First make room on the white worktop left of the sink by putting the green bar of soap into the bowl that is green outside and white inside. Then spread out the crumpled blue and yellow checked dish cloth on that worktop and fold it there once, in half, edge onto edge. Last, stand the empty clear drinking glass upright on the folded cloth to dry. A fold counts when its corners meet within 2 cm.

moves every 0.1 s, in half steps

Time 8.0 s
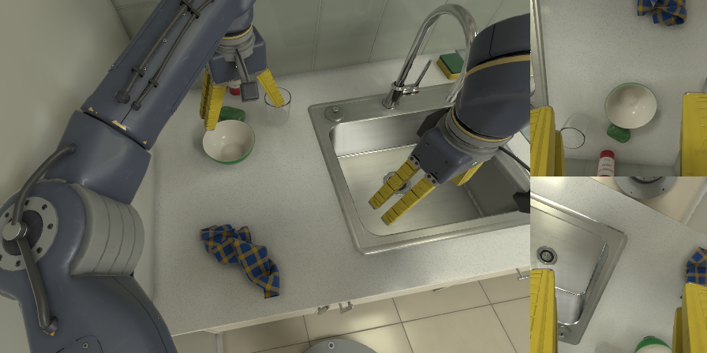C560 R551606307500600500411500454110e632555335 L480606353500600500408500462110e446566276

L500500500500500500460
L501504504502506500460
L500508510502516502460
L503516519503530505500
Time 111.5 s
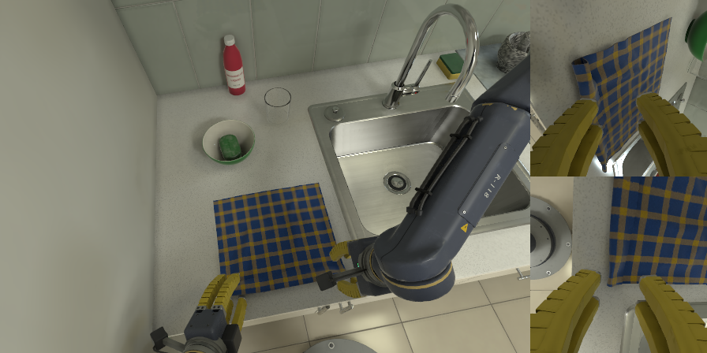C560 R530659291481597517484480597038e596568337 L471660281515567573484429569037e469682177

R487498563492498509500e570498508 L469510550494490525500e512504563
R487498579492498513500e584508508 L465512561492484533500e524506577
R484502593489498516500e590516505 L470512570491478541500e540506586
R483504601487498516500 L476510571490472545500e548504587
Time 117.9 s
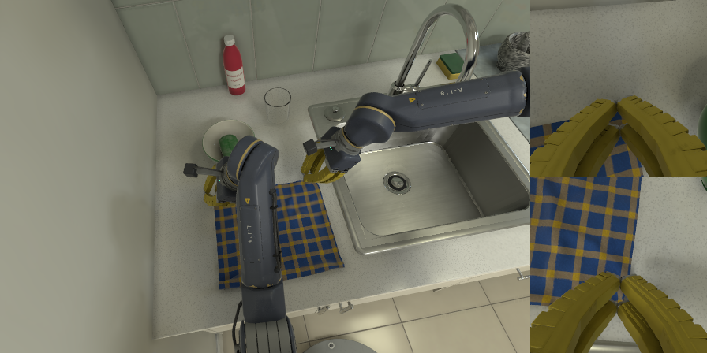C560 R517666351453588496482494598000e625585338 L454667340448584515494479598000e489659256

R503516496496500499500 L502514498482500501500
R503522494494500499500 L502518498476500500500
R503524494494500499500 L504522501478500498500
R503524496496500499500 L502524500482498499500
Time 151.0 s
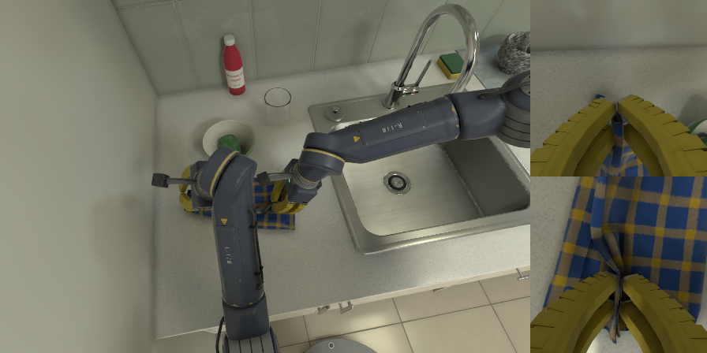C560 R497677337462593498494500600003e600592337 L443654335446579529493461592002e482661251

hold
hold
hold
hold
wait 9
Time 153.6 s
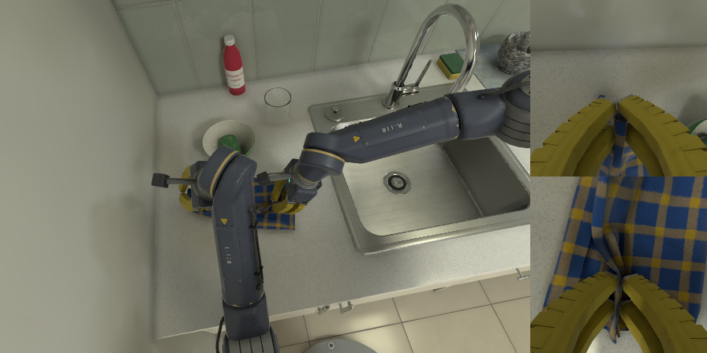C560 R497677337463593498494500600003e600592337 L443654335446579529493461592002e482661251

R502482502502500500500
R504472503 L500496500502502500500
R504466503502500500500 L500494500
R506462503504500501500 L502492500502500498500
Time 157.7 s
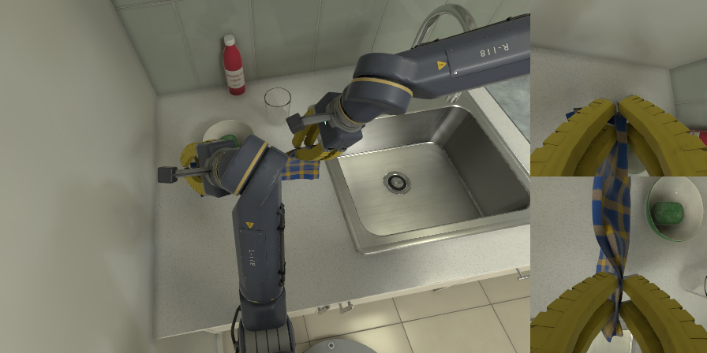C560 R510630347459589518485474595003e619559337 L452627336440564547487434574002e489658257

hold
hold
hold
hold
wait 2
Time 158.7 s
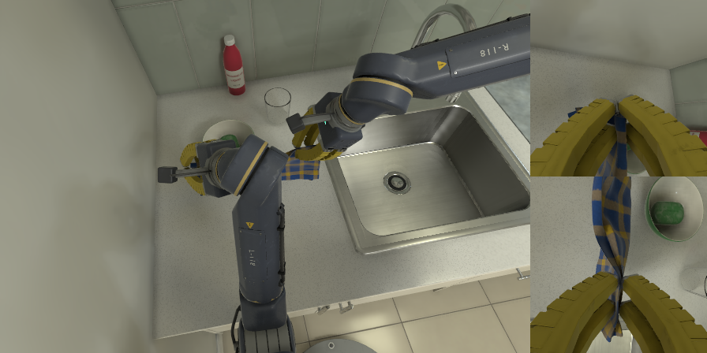C560 R510630347459589518485474595003e619559337 L452627336440564547487434574002e489658257

hold
hold
hold
hold
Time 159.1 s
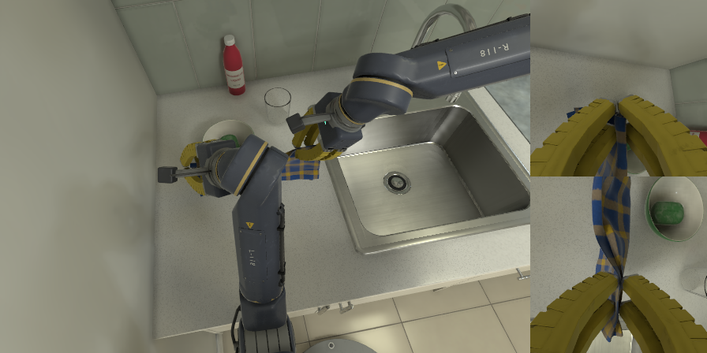C560 R510630347459589518485474595003e619559337 L452627336440565547487434574002e489658257

hold
hold
hold
hold
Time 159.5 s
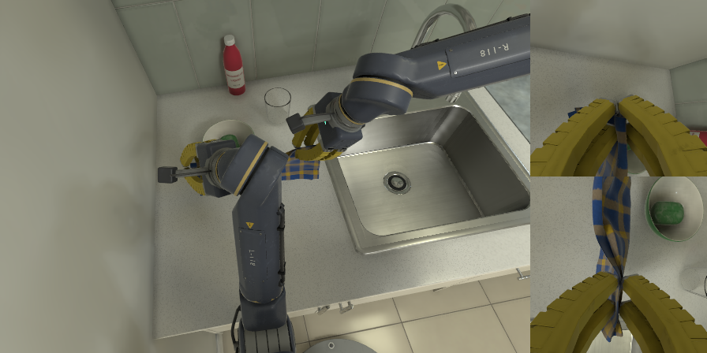C560 R510630347459589518485474595003e619559337 L452627336440564547487434574002e489658257

hold
hold
hold
hold
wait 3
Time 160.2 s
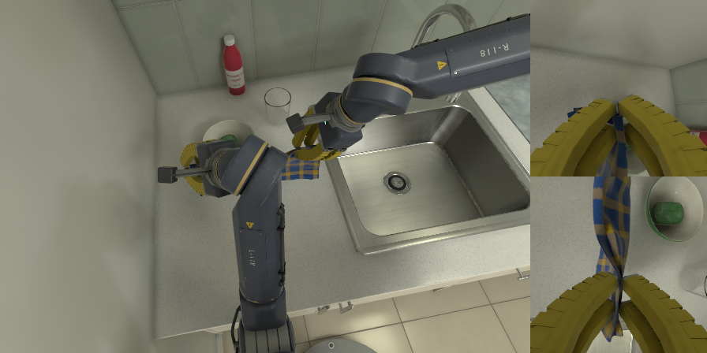C560 R510630347459589518485474595003e619559337 L452627336440565547487434574002e489658257

hold
hold
hold
hold
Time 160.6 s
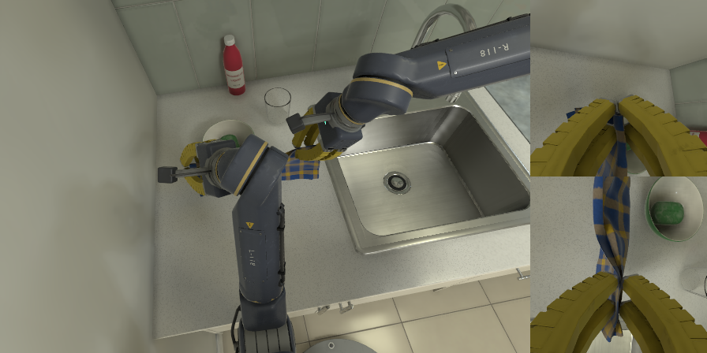C560 R510630347459589518485474595003e619559337 L452627336440564547487434574002e489658257

hold
hold
hold
hold
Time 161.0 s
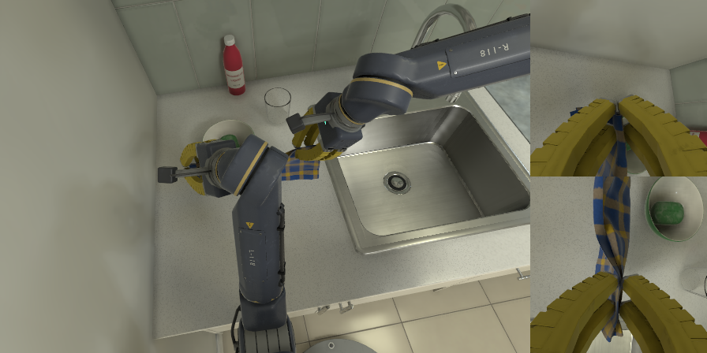C560 R510630347459589518485474595003e619559337 L452627336440565547487434574002e489658257

hold
hold
hold
hold
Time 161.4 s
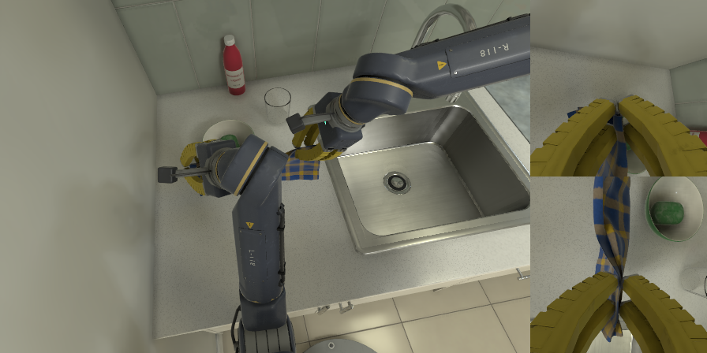C560 R510630347459589518485474595003e619559337 L452627336440564547487434574002e489658257

hold
hold
hold
hold
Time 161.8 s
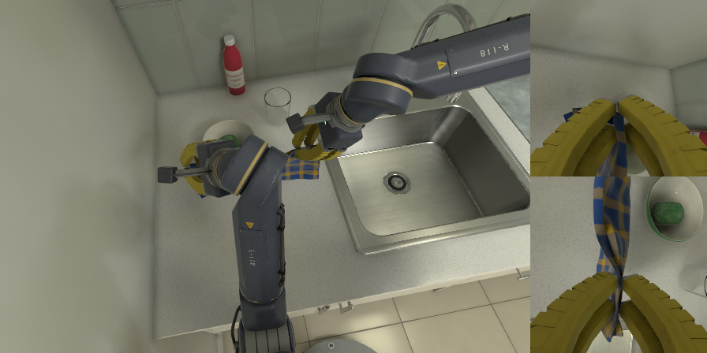C560 R510630347459589518485474595003e619559337 L452627336440564547487434574002e489658257

hold
hold
hold
hold
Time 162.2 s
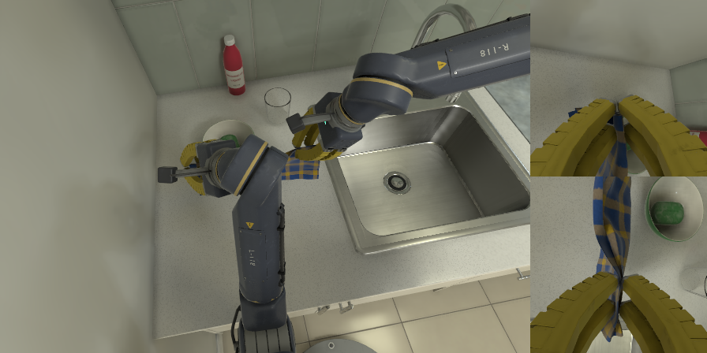C560 R510630347459589518485474595003e619559337 L452627336440564547487434574002e489658257

hold
hold
hold
hold
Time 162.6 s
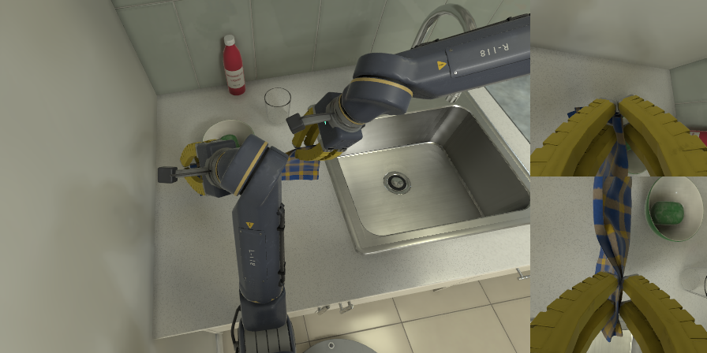C560 R510630347459589518485474595003e619559337 L452627336440564547487434574002e489658257

hold
hold
hold
hold
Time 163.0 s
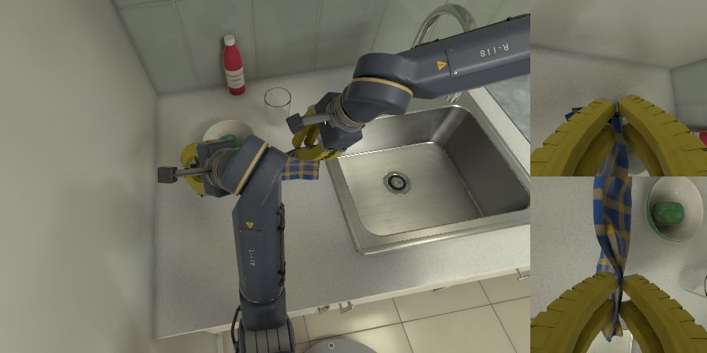C560 R510630347459589518485474595003e619559337 L452627336440565547487434574002e489658257

hold
hold
hold
hold
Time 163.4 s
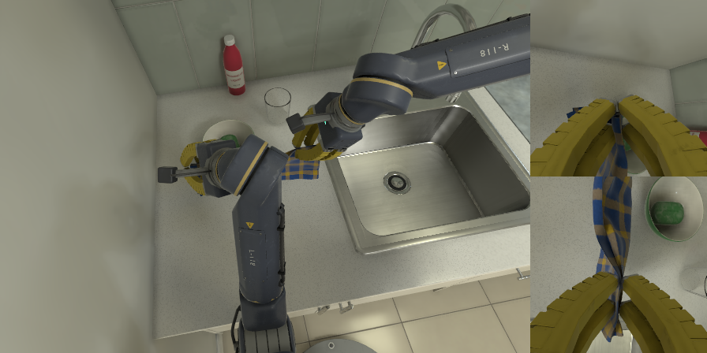C560 R510630347459589518485474595003e619559337 L452627336440564547487434574002e489658257

hold
hold
hold
hold
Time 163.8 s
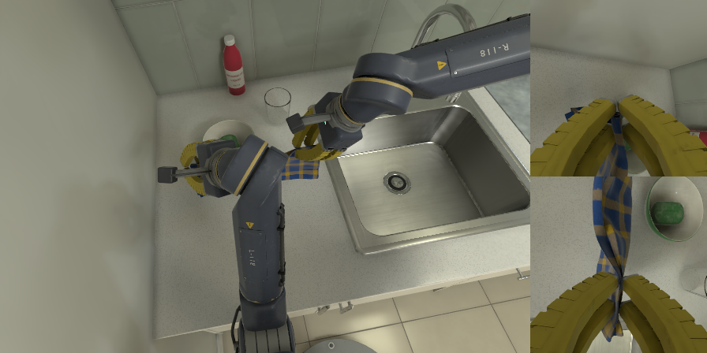C560 R510630347459589518485474595003e619559337 L452627336440564547487434574002e489658257

hold
hold
hold
hold
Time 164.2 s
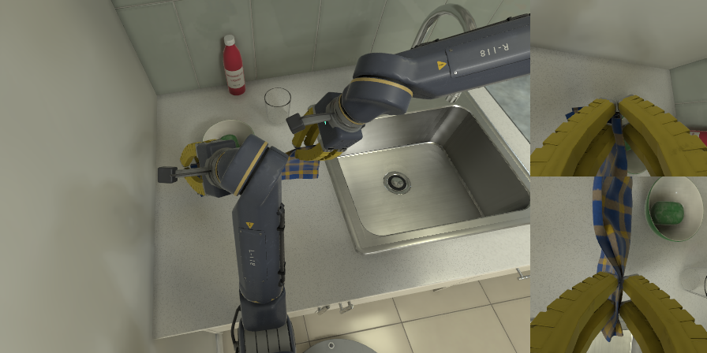C560 R510630347459589518485474595003e619559337 L452627336440564547487434574002e489658257

hold
hold
hold
hold
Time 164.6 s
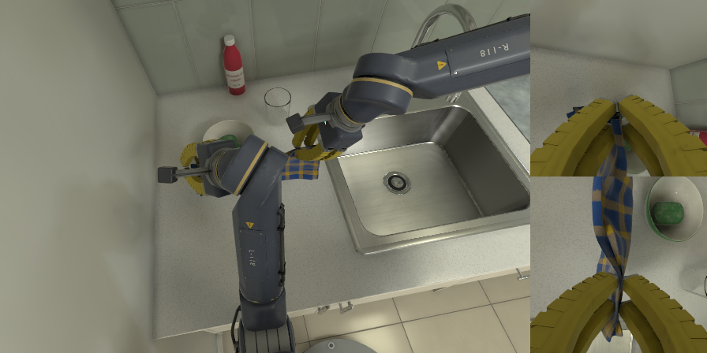C560 R510630347459589518485474595003e619559337 L452627336440564547487434574002e489658257

hold
hold
hold
hold
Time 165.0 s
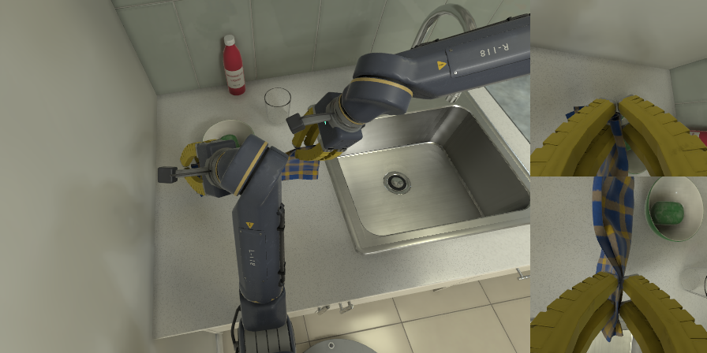C560 R510630347459589518485474595003e619559337 L452627336440564547487434574002e489658257

hold
hold
hold
R503500484502498500500e500490498 L503502484
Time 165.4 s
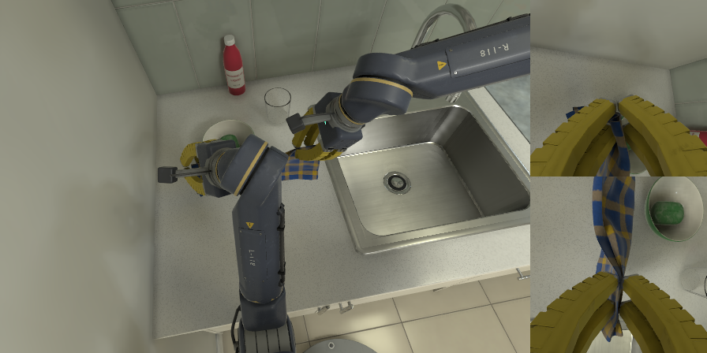C560 R510630347459589518485474595003e619559337 L452627336440564547487434574002e489658257

R506502466 L506504465502500500500
R509502445502498500500 L509504445504500501500e512530467
R512506429504498499500 L512506431504498501500e518534463
R514506419 L514508419504498501500
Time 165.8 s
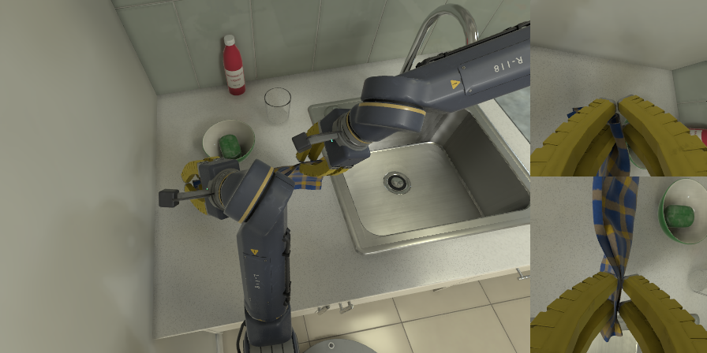C560 R512631336459589519484472595003e619557337 L454628325439563549488432573002e492663251

R514506415504498501500 L514510415504498501500
R516510418 L514514419504498501500
R515518423 L513518423504498501500
R511526433 L511526433
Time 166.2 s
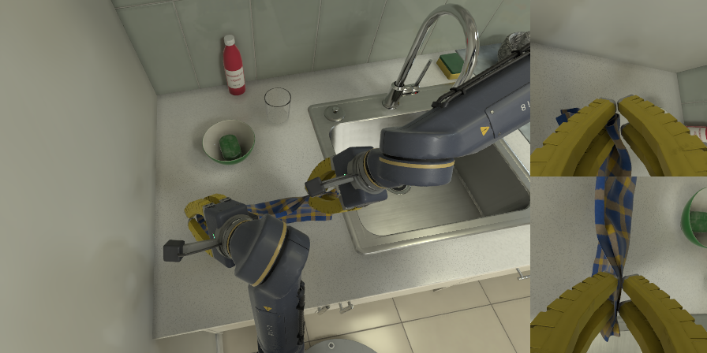C560 R516633319458588521483470594003e618557337 L457630308439561551488429570002e498672239

R510534443498498498500 L509534445502498500500
R507540457496498497500 L507542459e488532437
R503544472492500499500e487528504 L504544474498500500500e481526444
R501546496490500498500 L501546496494500499500
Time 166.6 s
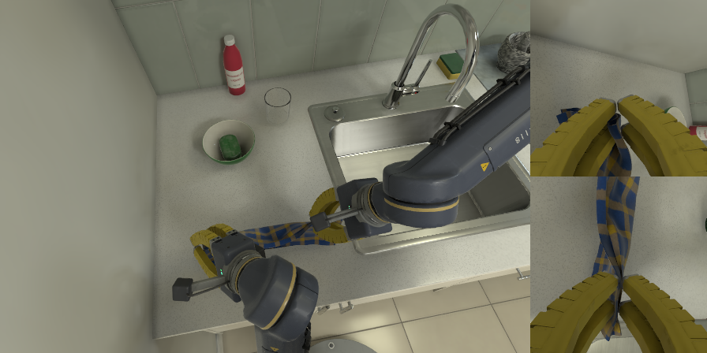C560 R517642309459589518482473595003e614562338 L459639298438560551488429569002e496678226

R497544516490500498500 L497546516492500499500
R497544528490500498500 L495546530490500496500
R494542537488500498500 L493544539488500496500
R493542541486500498500 L493542543482500497500
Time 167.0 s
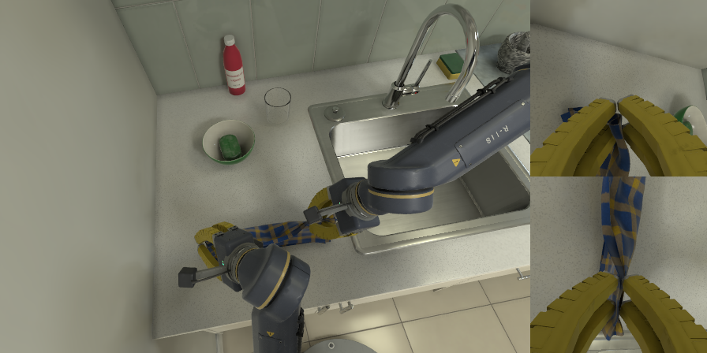C560 R517651314460591511482480596003e616570338 L458649304439565546486434574002e494679224

R493540543486500498500 L492542545478500496500
R492538545484500499500 L494540546476502496500
R492538545484500499500 L492540545472502495500
R492536545482500497500 L492538547470500495500
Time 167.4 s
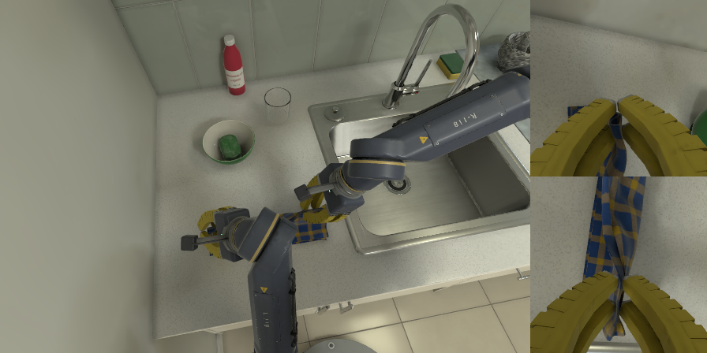C560 R515659323462592501482491598003e617577339 L456657313441572536485447583002e495675233

R492536545482500497500 L492538547470500495500
R492534545482500497500 L494536546470500495500
R495532540482500497500 L493534541472500495500
R494528537484500499500 L496532538473500493500
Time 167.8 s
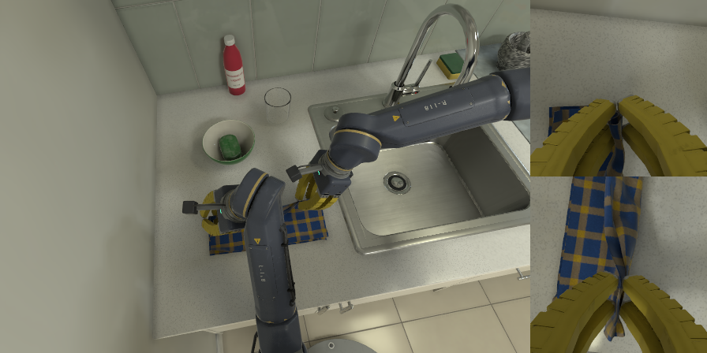C560 R513667332465593489481505598003e615583339 L454665323444581518483468593002e497668245

R494526534484500499500 L494530534475500494500
R495524532484500497500 L497526532476502496500
R495520528486500498500 L495524528478502496500
R496516522490502498500 L496518522484500497500
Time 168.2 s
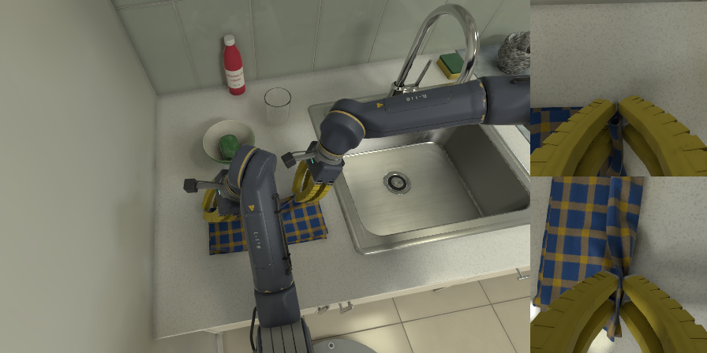C560 R512672340466591477481517597003e611590338 L453672330447585501482487598001e498660255

R497512516494502499500 L499514516488500498500
R499506508496500499500 L499506508
hold
L500500500
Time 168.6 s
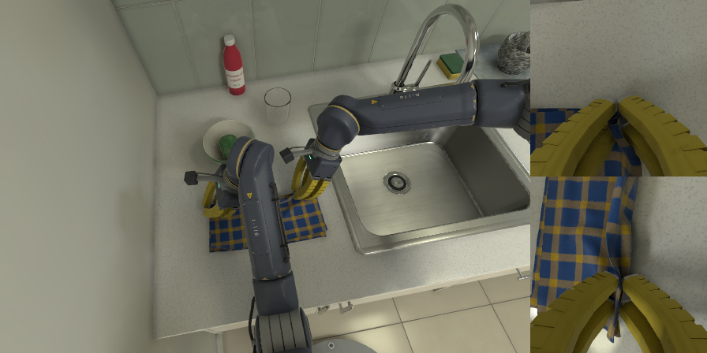C560 R511674342467590472482523596003e610592338 L452674333449586495482495598001e497658258

hold
hold
hold
hold
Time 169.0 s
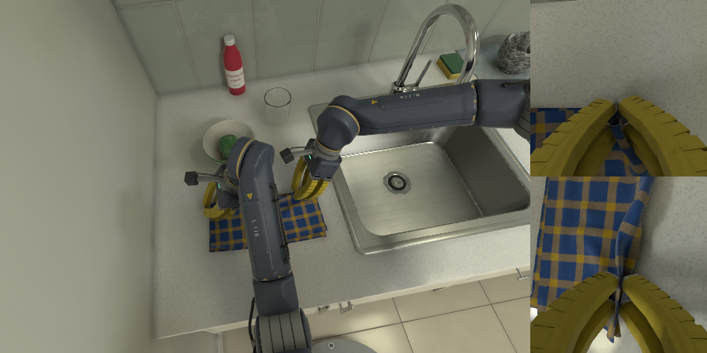C560 R511674342467590473482522596003e610592338 L453674333449586495482495598001e497658258

hold
hold
hold
hold
hold
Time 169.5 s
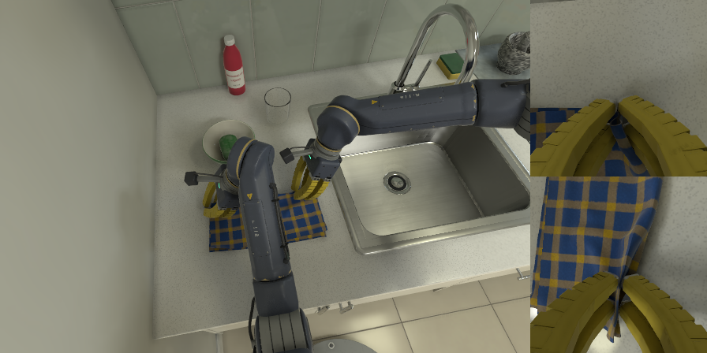C560 R511674342467590473482522596003e610592338 L453674333449586495482495598001e497658258

R500500500500500500527 L500500500500500500528
hold
hold
hold
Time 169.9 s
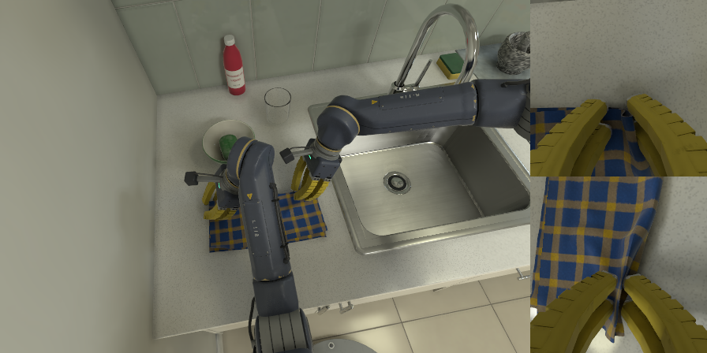C560 R511674342467590473482522596012e610592338 L453674333449586495482495598025e497658258

hold
hold
hold
hold
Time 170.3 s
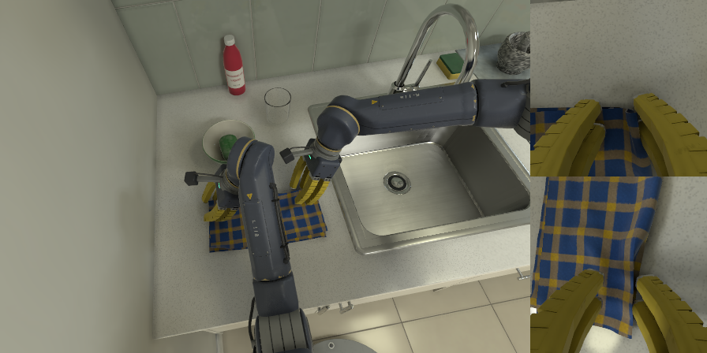C560 R511674342467590473482522596032e610592338 L453674333449586495482495598031e497658258

R500498500 L500498500e492500499
R500490500502500500500 L498490500504500501500
R498480500504500501500 L496480499508500501500
R500466500508500501500 L497470495514500500500
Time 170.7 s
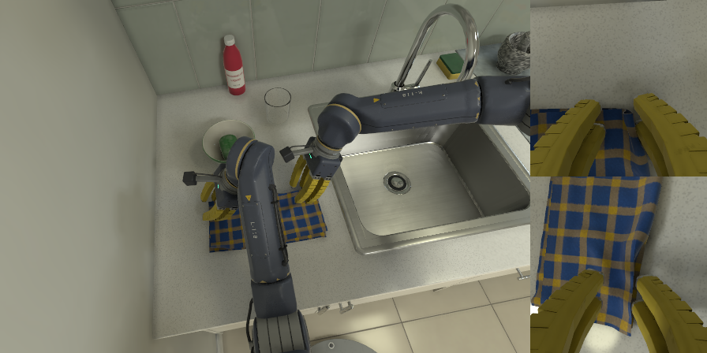C560 R511671342466591475482520596032e610590338 L452671333448585499482491598031e496658257

R500456502512502502500 L493460493520500501500
R500444500514502502500 L490450486526500502500
R498440500516500501500e512442504 L489446482530500501500
R500440502518500501500e510440502 L487448480532502501500
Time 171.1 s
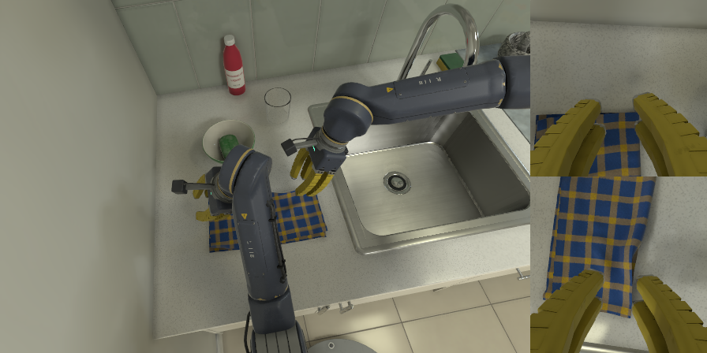C560 R511659342465593486482509598032e613580339 L450660329447583517483470594031e495662253

R500444502516500503500 L487454480530502501500
R500456502512500502500 L490464484524500500500
R500470500508500501500 L494474489518500501500
R500484500 L495486495
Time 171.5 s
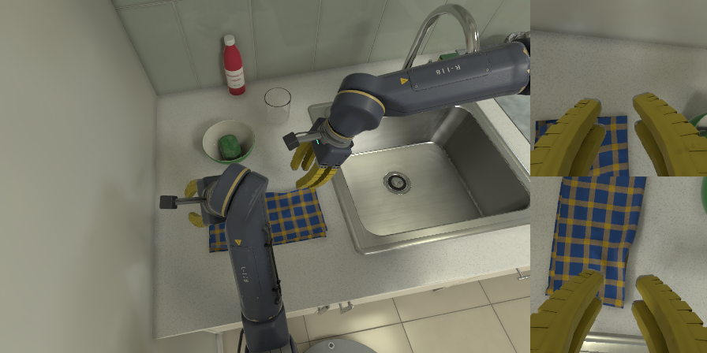C560 R511650343463593494483500598032e615572339 L448653326447579531484455588031e492666247

L498496498502500500500
hold
hold
R501508492504500501468 L501506496502502498469
